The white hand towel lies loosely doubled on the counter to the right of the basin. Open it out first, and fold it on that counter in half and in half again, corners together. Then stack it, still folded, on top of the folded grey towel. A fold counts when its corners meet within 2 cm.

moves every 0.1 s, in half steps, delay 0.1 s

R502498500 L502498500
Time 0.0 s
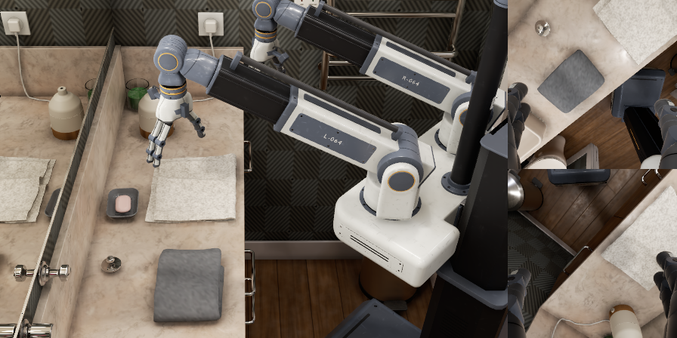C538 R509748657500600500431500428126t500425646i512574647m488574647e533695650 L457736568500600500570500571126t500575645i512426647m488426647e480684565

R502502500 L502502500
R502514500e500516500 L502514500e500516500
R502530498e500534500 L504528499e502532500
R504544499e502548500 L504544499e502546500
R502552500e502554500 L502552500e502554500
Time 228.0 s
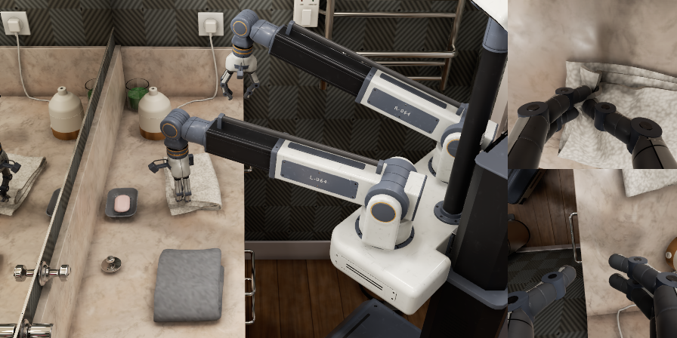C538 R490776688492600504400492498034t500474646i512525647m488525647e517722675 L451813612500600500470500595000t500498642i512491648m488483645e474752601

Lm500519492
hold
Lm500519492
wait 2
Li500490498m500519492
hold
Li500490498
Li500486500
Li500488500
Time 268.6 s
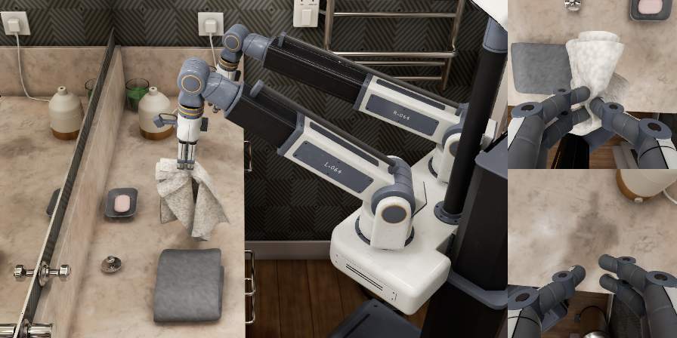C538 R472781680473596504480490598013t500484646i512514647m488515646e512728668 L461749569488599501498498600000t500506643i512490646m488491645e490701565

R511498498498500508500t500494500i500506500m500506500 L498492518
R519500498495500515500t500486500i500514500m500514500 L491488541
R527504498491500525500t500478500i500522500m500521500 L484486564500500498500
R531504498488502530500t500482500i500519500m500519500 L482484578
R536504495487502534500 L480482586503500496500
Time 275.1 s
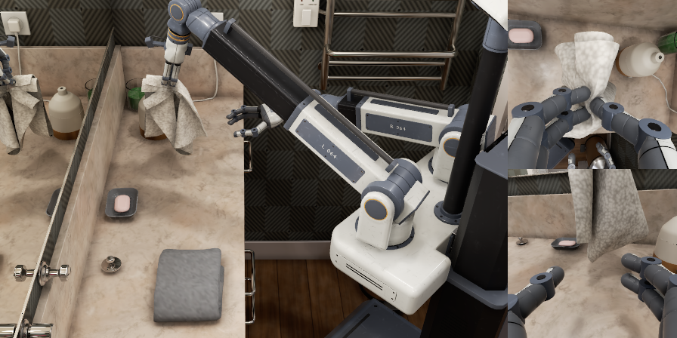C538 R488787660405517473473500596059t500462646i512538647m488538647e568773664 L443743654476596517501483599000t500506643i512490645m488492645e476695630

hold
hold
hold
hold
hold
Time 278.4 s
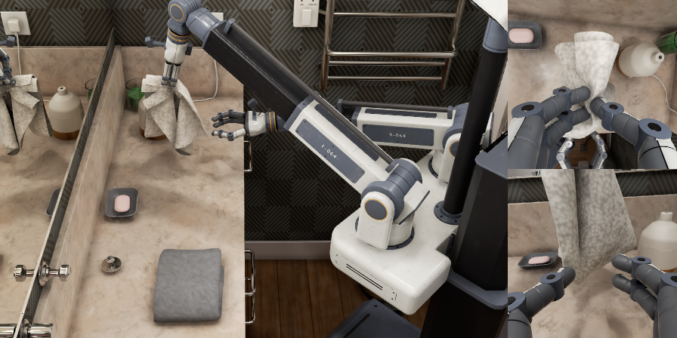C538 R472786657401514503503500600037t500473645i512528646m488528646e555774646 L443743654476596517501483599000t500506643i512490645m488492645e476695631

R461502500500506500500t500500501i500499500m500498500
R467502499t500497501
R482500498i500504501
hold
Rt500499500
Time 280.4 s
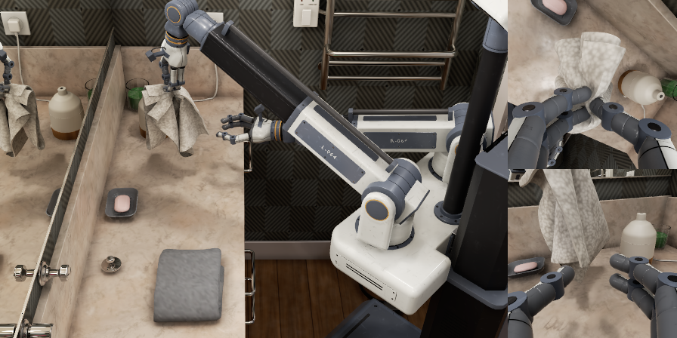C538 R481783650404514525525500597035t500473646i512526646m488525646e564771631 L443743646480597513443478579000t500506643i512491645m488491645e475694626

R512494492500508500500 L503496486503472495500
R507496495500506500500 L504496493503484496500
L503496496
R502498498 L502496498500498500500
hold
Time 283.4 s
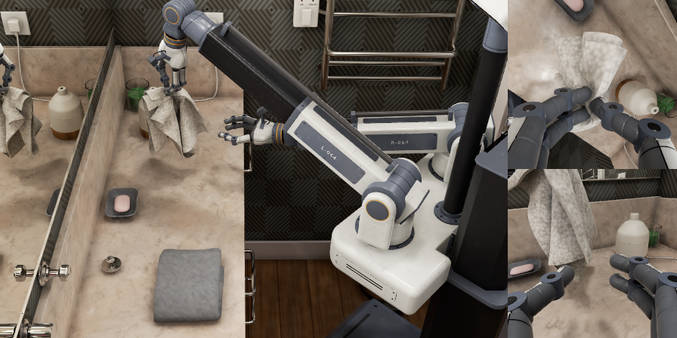C538 R482782649405514529530500596035t500473646i512526646m488525646e565770628 L443743644481597512433478571000t500505643i512491645m488491645e474694625

hold
hold
hold
hold
hold
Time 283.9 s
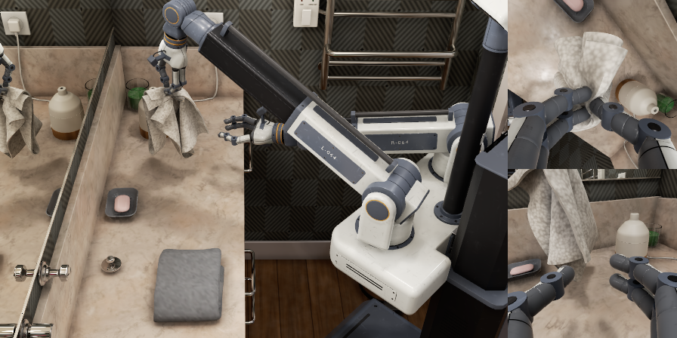C538 R482782649405514529530500596035t500473646i512526646m488525646e565770628 L443743644481597512433478571000t500505643i512491645m488491645e474694625

hold
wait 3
R484494499
R466490497500502500500
R456490497
R457494499500502500500
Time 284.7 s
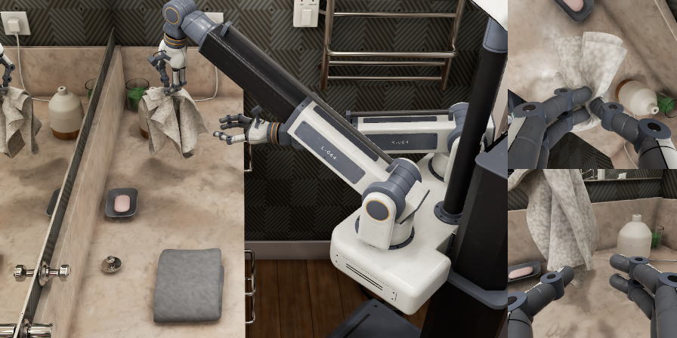C538 R477781649406514530530500595035t500473646i512526646m488525646e561770628 L443743644481597512433478571000t500505643i512491645m488491645e474694625

R460496506
R464498507500504500500
R470500508
R476500507
R487498505
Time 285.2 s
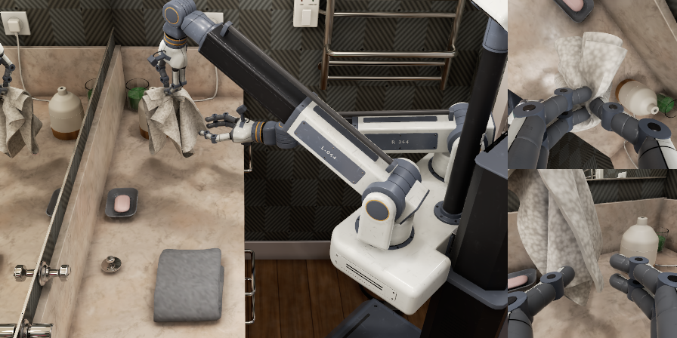C538 R467782651406514532532500595035t500473646i512526646m488525646e549770628 L443743644481597512433478571000t500505643i512491645m488491645e474694625

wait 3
R502498500
hold
Rt500505500i500495500m500495500
R500498500
Rt500505500
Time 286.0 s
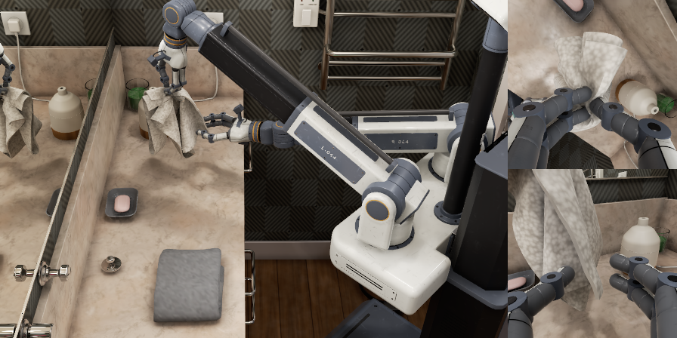C538 R466782651406514532532500595032t500475646i512524647m488524646e548770629 L443743644481597512433478571000t500505643i512491645m488491645e474694625

R498498500t500505500i500495500m500495500
Rt500505500i500495500m500496500
R500496500t500505500i500495500m500495500
Rt500505500i500495500m500495500
Rt500505500i500495500m500495500
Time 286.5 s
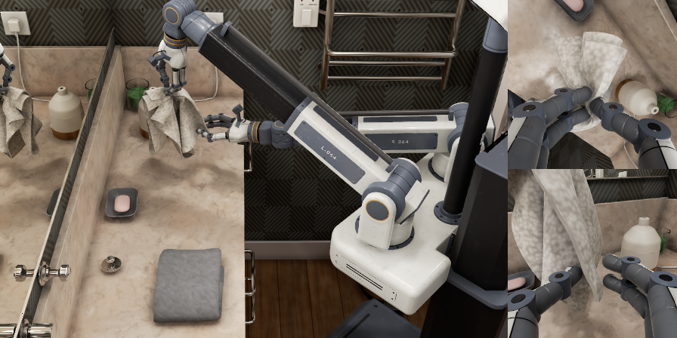C538 R465782651406514532532500595017t500482646i512517647m488517646e548770629 L443743644481597512433478571000t500505643i512491645m488491645e474694625

R502498500t500505500i500495500m500495500
Rt500505500i500495500m500495500
Rt500505500i500495500m500495500
Rt500505500i500495500m500495500
Rt500505500i500495500m500495500
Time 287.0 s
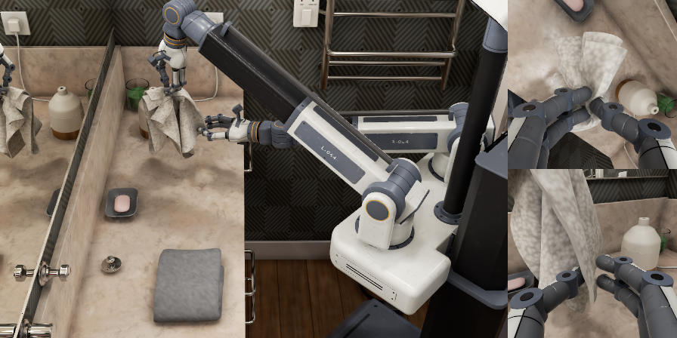C538 R465782651406514532532500595003t500490646i512510647m488510647e547770629 L443743644481597512433478571000t500505643i512491645m488491645e474694625

Rt500505500i500495500m500495500
Rt500506500i500494500m500495500
Rt500507499i500493499m500494499
Rt500502499i500492499m500493499
Rt500510495i500491496m500492496
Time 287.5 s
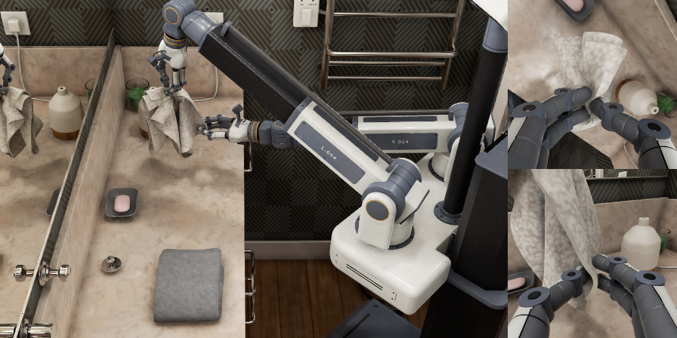C538 R465782651406514532532500595000t500491648i512506649m488507648e547770629 L443743644481597512433478571000t500505643i512491645m488491645e474694625

Rt500523488i500482491m500482491
Rt500534479i500475485m500475486
Rt500536476i500472483m500473484
hold
Ri500473484
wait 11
R500494502500494502500 L502496500500508502500
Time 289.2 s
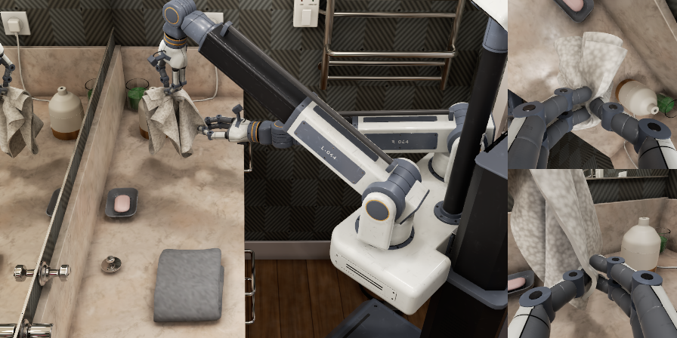C538 R465782651406514532532500595000t500494646i512505647m488506647e547770629 L443743644481597512433478571000t500505643i512491645m488491645e474694625

R497492504497484504500 L502498502498516502500
R497490505497476505500 L505500505496522501500
R499486504494470507500 L509502508494526501500
R505484503494468507500t500533477 L510504510494530501500
R514484503495468505500 L512508511494530501500
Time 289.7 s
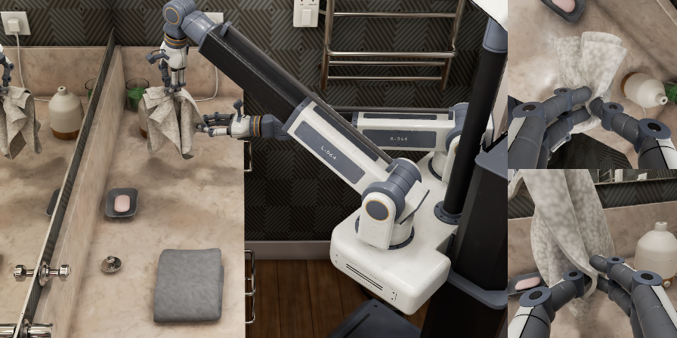C538 R464780652401510511512504599000t500494646i512505647m488505647e549771639 L444744646482598511449481584000t500506643i512491645m488492645e474694626

R522480503499476496500 L511510508494526501500
R530478502501486486500 L511508506496520499500
R536476502505492477500 L511508506496518497500
R546472506506494471500 L511512506495520497500
R552472507505494464500 L512518509493522496500
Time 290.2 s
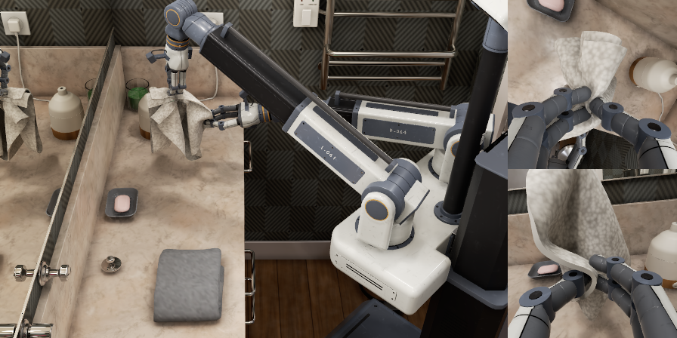C538 R471776652402521499499503600000t500494646i512505647m488505647e554764645 L446747648485598510464485592000t500506643i512491645m488492645e474696628

R556474506504494462500 L513524507493524496500
R554480503504494462500 L512530502493524494500
R554488497502496462500 L511544496492524490500
R551496490500500461500 L511556494490524488500
R550504484500502461500 L510566490490524488500
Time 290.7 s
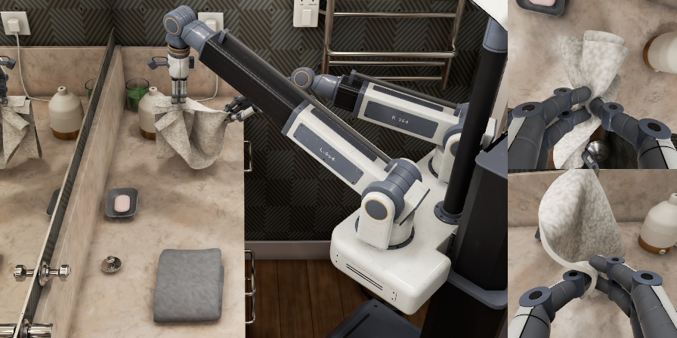C538 R486772652417555496496501600000t500494646i512505647m488505647e561743646 L449758648494600505486494599000t500505643i512491645m488492645e472706631

R548512477500502463500 L512572480492522490500
R538528467498500473500 L512580464493516492500
R524540456494498482500 L511584449495510495500
R515552450494496489500 L511586439
R509554449493496492500 L512584435
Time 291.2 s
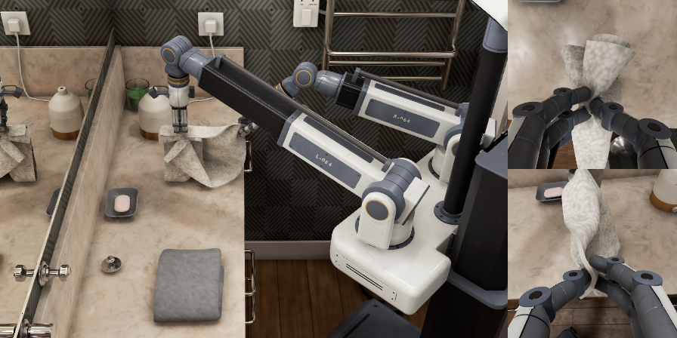C538 R494780645430571494496505600000t500494646i512505647m488505647e561741642 L451777640500600500498500600000t500505643i512491645m488492645e471720628

R509556447493498494500 L510582433
R507554448493498496500 L509580437
R508550453495498497500 L508578440
R507544458497496495500 L509570449
R505536468497498495500 L506558460
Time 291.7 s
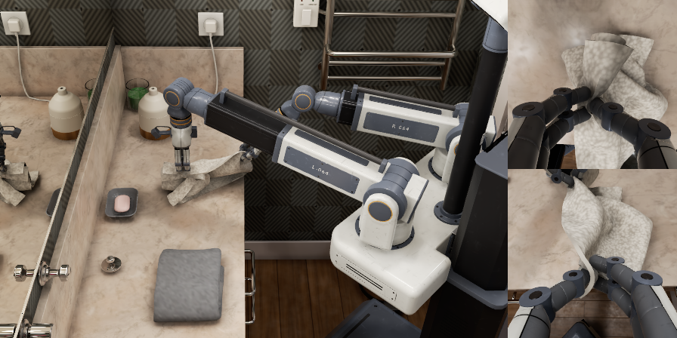C538 R496795631434574488494510599000t500494646i512505647m488505647e561752633 L453801623500600500498500600000t500505643i512491645m488492645e475742611

R503528476 L504550470
R504524482499500496500 L503546476
R503520484 L504544480
R502518488501500496500 L503540484
R502512490 L502530488
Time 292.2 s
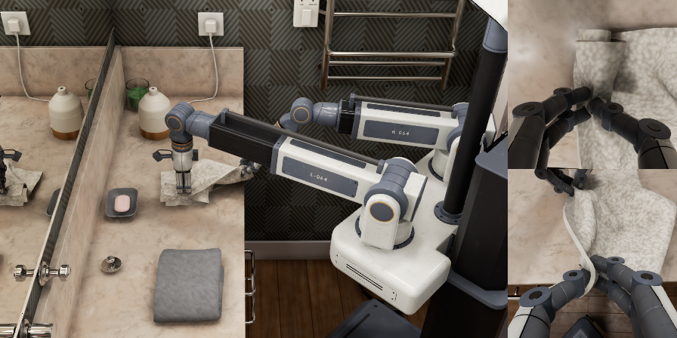C538 R496802626436576488495511599000t500494646i512505647m488505647e560757630 L454813617500600500498500600000t500505643i512491645m488492645e476753606

R501504494 L502514492
R502500498
hold
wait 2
L501498496t500477486i500520490m500519490
L502498492t500491494i500508496m500507496
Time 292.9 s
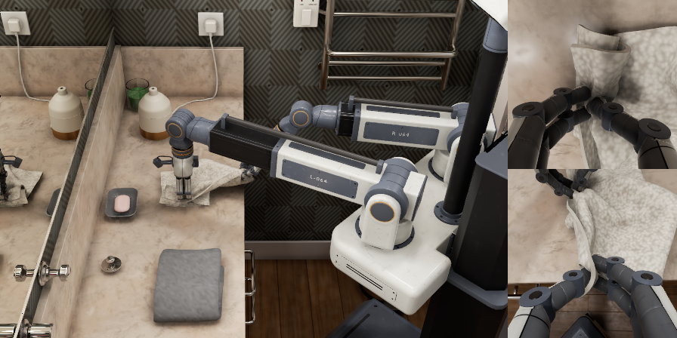C538 R496803625437577488495511599000t500494646i512505647m488505647e560757629 L454815616500600500498500600000t500505643i512491645m488492645e476755605

L502496490t500511501i500492500m500490500
L502496492t500521502i500484501m500482501
L502494492t500523503i500483501m500481502
L501494494t500521502
L501494494t500515501i500495500m500495500
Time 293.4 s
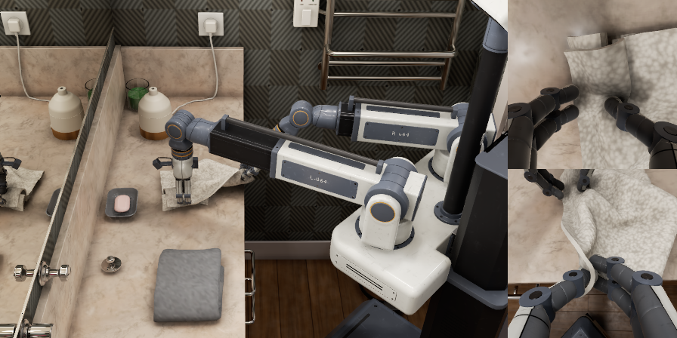C538 R496803625437577488495511599000t500494646i512505647m488505647e560757629 L454815614500600500498500600031t500524645i512476646m488476646e476754603

L502496492m500499500
L504496493i500501500
L504498493t500501500
L501498494t500498501
L501498494t500497501
